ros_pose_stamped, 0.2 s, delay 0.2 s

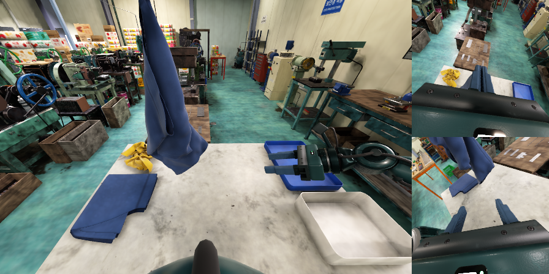R 418 -204 331, 39 79 -47, 86 -50 -14, 67. L 529 139 753, 86 5 -51, 5 -100 -1, 2. Base. Head 0 36. Camera 117 0 648, 81 0 -59, 0 -100 0
right_pose: {position: {x: 0.4177, y: -0.2038, z: 0.3305}, orientation: {x: -0.760, y: -0.397, z: -0.413, w: 0.306}}
right_gripper: {position: 0.0668}
left_pose: {position: {x: 0.5290, y: 0.1388, z: 0.7530}, orientation: {x: -0.867, y: -0.020, z: -0.497, w: 0.018}}
left_gripper: {position: 0.0025}
base: {forward: 0.0000, left: 0.0000, turn_left: 0.000}
head: {pan: 0.000, tilt: 0.627}

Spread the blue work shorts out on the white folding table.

right_pose: {position: {x: 0.4244, y: -0.1738, z: 0.3395}, orientation: {x: -0.707, y: -0.416, z: -0.464, w: 0.336}}
left_pose: {position: {x: 0.5382, y: 0.1475, z: 0.7505}, orientation: {x: -0.855, y: -0.112, z: -0.502, w: 0.073}}
left_gripper: {position: 0.0001}
head: {pan: 0.000, tilt: 0.625}
